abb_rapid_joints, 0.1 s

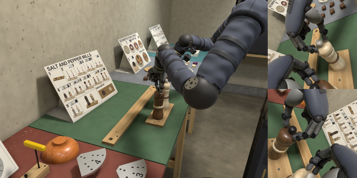R joints 29 33 -61 121 26 -70 27, 403 -28 177, 0 -2 -100, 72 69 -1, 27, tips 15 25 125, 24 68 125, 6 68 125, -10 41 61, -21 39 57. L joints 22 43 -49 122 46 -62 -1, 397 92 178, -1 0 -100, -53 85 0, 27, tips 15 -25 124, 24 -67 125, 6 -68 125, -10 -41 62, -22 -39 56. Torso joints 884. Base. Camera 120 1014 579, 38 -84 -39, -91 -41 2
T_ROB_R: MoveAbsJ [29.2,32.8,-61.5,121.2,25.7,-70.3,26.5], vmax, fine, tool0;
T_ROB_R: g_MoveTo 27.4;
T_ROB_R: Set_thumb [14.9,25.5,124.5];
T_ROB_R: Set_index [23.8,68.3,125.1];
T_ROB_R: Set_middle [6.4,67.5,125.0];
T_ROB_R: Set_ring [-10.2,40.9,61.4];
T_ROB_R: Set_little [-21.4,39.4,56.6];
T_ROB_L: MoveAbsJ [22.3,43.2,-49.2,121.9,46.0,-62.3,-0.6], vmax, fine, tool0;
T_ROB_L: g_MoveTo 27.2;
T_ROB_L: Set_thumb [15.2,-25.5,124.5];
T_ROB_L: Set_index [23.9,-67.5,125.4];
T_ROB_L: Set_middle [5.8,-67.9,125.4];
T_ROB_L: Set_ring [-9.8,-40.8,62.2];
T_ROB_L: Set_little [-21.8,-39.4,55.6];
Set_torso [884.1];
Set_base [0.0,0.0,0.0];

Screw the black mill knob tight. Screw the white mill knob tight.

T_ROB_R: MoveAbsJ [38.7,37.3,-66.1,114.8,52.6,-58.9,-3.9], vmax, fine, tool0;
T_ROB_R: g_MoveTo 27.7;
T_ROB_R: Set_thumb [15.0,25.9,124.6];
T_ROB_R: Set_index [23.7,68.5,125.1];
T_ROB_R: Set_middle [6.4,67.7,125.0];
T_ROB_R: Set_ring [-9.8,40.6,62.8];
T_ROB_R: Set_little [-21.5,39.5,58.7];
T_ROB_L: MoveAbsJ [13.9,36.3,-45.8,127.6,19.6,-73.6,27.7], vmax, fine, tool0;
T_ROB_L: g_MoveTo 27.6;
T_ROB_L: Set_thumb [15.3,-25.2,124.5];
T_ROB_L: Set_index [23.9,-67.6,125.4];
T_ROB_L: Set_middle [6.6,-67.7,125.4];
T_ROB_L: Set_ring [-9.8,-40.8,64.2];
T_ROB_L: Set_little [-21.5,-39.4,57.2];
